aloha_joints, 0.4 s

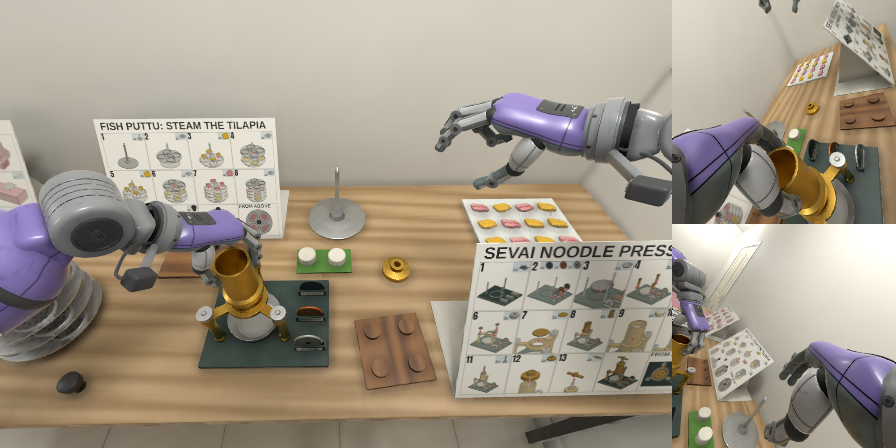R joints 33 59 -10 119 90 -52 -19, 449 -183 362, 32 38 -87, 56 66 50, 60, tips 15 10 124, 24 85 125, 7 85 125, -10 40 66. L joints 38 62 -38 127 62 -62 6, 375 168 204, 0 0 -100, -70 71 0, 51, tips 15 -14 124, 24 -80 125, 6 -79 125, -10 -42 56. Torso joints 527. Base. Head 0 48. Camera 98 0 621, 67 0 -74, 0 -100 0
[0.659, 1.078, -0.667, 2.224, 1.077, -1.085, 0.110, 0.53, 0.015, -0.014, 0.124, 0.024, -0.080, 0.125, 0.006, -0.079, 0.125, -0.010, -0.042, 0.056, 0.574, 1.034, -0.171, 2.081, 1.573, -0.900, -0.325, 0.62, 0.015, 0.010, 0.124, 0.024, 0.085, 0.125, 0.007, 0.085, 0.125, -0.010, 0.040, 0.066, 0.527, 0.000, 0.000, 0.000, -0.001, 0.838]

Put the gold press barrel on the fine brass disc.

[0.650, 1.079, -0.669, 2.223, 1.071, -1.076, 0.110, 0.38, 0.016, -0.036, 0.120, 0.023, -0.068, 0.124, 0.006, -0.068, 0.122, -0.010, -0.041, 0.057, 0.572, 1.035, -0.170, 2.081, 1.573, -0.899, -0.326, 0.62, 0.015, 0.010, 0.124, 0.024, 0.085, 0.125, 0.007, 0.085, 0.125, -0.010, 0.040, 0.066, 0.527, 0.000, 0.000, 0.000, -0.001, 0.837]
